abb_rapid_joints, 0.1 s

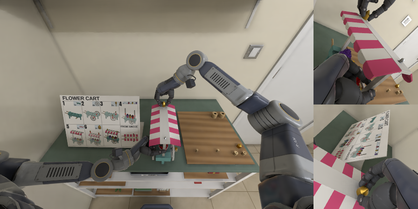R joints 26 90 -68 72 105 -81 -37, 530 -36 253, 0 0 -100, 12 99 0, 12, tips 15 34 124, 24 61 125, 7 61 125, -11 42 56, -22 42 51. L joints 60 73 -132 126 123 24 14, 347 -26 155, -7 -96 -26, -100 8 0, 0, tips 18 -34 124, 19 -55 126, 7 -45 63, -10 -43 56, -22 -42 51. Torso joints 541. Base. Head 0 41. Camera 118 0 610, 75 0 -66, 0 -100 0
T_ROB_R: MoveAbsJ [26.3,89.5,-67.5,71.9,104.6,-81.4,-36.6], vmax, fine, tool0;
T_ROB_R: g_MoveTo 11.7;
T_ROB_R: Set_thumb [14.5,34.1,124.3];
T_ROB_R: Set_index [23.9,61.0,125.3];
T_ROB_R: Set_middle [6.5,60.6,125.2];
T_ROB_R: Set_ring [-10.5,42.4,56.0];
T_ROB_R: Set_little [-21.9,41.9,51.3];
T_ROB_L: MoveAbsJ [60.1,73.1,-132.0,126.1,122.6,24.2,13.9], vmax, fine, tool0;
T_ROB_L: g_MoveTo 0.4;
T_ROB_L: Set_thumb [17.6,-34.4,124.0];
T_ROB_L: Set_index [19.2,-54.7,126.1];
T_ROB_L: Set_middle [6.5,-44.9,62.5];
T_ROB_L: Set_ring [-10.1,-43.4,55.6];
T_ROB_L: Set_little [-21.9,-42.2,51.2];
Set_torso [541.0];
Set_base [0.0,0.0,0.0];
Set_head [0.0,41.3];

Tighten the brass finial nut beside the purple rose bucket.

T_ROB_R: MoveAbsJ [26.9,89.7,-67.8,73.3,103.5,-80.1,-33.3], vmax, fine, tool0;
T_ROB_R: g_MoveTo 0.0;
T_ROB_R: Set_thumb [17.1,50.3,118.8];
T_ROB_R: Set_index [21.9,53.1,122.1];
T_ROB_R: Set_middle [5.9,53.6,122.2];
T_ROB_R: Set_ring [-10.8,42.6,55.7];
T_ROB_R: Set_little [-21.3,41.4,51.6];
T_ROB_L: g_MoveTo 0.0;
T_ROB_L: Set_thumb [19.0,-51.4,118.0];
T_ROB_L: Set_index [19.5,-37.4,118.8];
T_ROB_L: Set_middle [6.6,-44.9,62.4];
T_ROB_L: Set_ring [-10.3,-43.7,55.4];
T_ROB_L: Set_little [-21.3,-41.7,51.5];
Set_base [0.0,0.1,0.0];
